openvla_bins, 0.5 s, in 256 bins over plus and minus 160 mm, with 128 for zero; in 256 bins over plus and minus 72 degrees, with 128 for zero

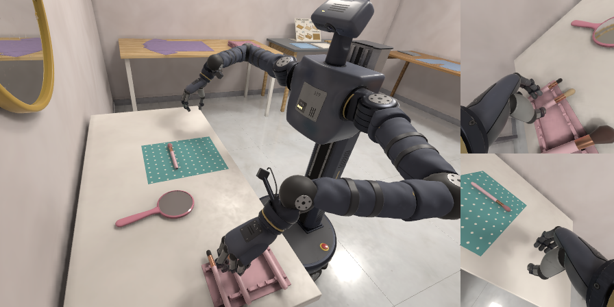R -168 -214 1128, -6 84 53, -91 17 -38, 39, tips 15 20 125, 21 74 125, 4 74 126, -12 75 122, -27 77 109. L 14 245 553, -8 82 57, 92 -16 35, 26, tips 15 -26 125, 24 -68 126, 6 -68 125, -10 -40 66, -22 -39 60. Base. Camera 1382, 8 -82 -57

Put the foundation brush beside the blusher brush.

128 128 128 128 128 128 105 128 128 128 128 128 128 128 128 128 128 128 128 128 128 128 128 141 139 128 128 128 71 128 128 128 128 128 128 128 128 128 128 128 128 128 128 128 128 128 128
